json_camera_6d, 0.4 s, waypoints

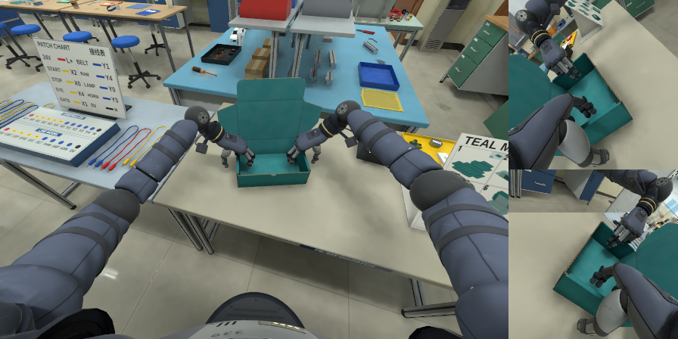R 182 -30 720, 0 64 77, -100 6 -4, 66, tips 15 6 125, 24 87 125, 7 87 125, -10 41 65, -22 39 58. L -61 -19 708, 1 64 77, -100 4 -3, 66, tips 15 -6 124, 23 -87 125, 7 -87 125, -10 -40 66, -21 -39 58. Base. Head 2 50. Camera 587, 0 -64 -77
{"right": {"position": [0.182, -0.030, 0.720], "rotation": [0.071, 0.768, -0.636, -0.997, 0.057, -0.042], "gripper": 0.066, "thumb": [0.015, 0.006, 0.125], "index": [0.024, 0.087, 0.125], "middle": [0.007, 0.087, 0.125], "ring": [-0.010, 0.041, 0.065], "little": [-0.022, 0.039, 0.058]}, "left": {"position": [-0.061, -0.019, 0.708], "rotation": [0.053, 0.767, -0.639, -0.999, 0.044, -0.030], "gripper": 0.066, "thumb": [0.015, -0.006, 0.124], "index": [0.023, -0.087, 0.125], "middle": [0.007, -0.087, 0.125], "ring": [-0.010, -0.040, 0.066], "little": [-0.021, -0.039, 0.058]}, "base": [0.000, 0.000, 0.000], "head": [0.043, 0.881]}

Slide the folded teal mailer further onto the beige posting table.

{"right": {"position": [0.184, -0.047, 0.701], "rotation": [0.071, 0.767, -0.638, -0.997, 0.057, -0.043], "gripper": 0.066, "thumb": [0.015, 0.006, 0.124], "index": [0.024, 0.087, 0.126], "middle": [0.007, 0.087, 0.125], "ring": [-0.010, 0.040, 0.067], "little": [-0.022, 0.039, 0.060]}, "left": {"position": [-0.062, -0.035, 0.690], "rotation": [0.069, 0.769, -0.635, -0.998, 0.055, -0.042], "gripper": 0.066, "thumb": [0.015, -0.007, 0.125], "index": [0.023, -0.087, 0.125], "middle": [0.007, -0.087, 0.125], "ring": [-0.010, -0.040, 0.070], "little": [-0.022, -0.040, 0.059]}, "base": [0.000, 0.000, -0.001], "head": [0.043, 0.881]}
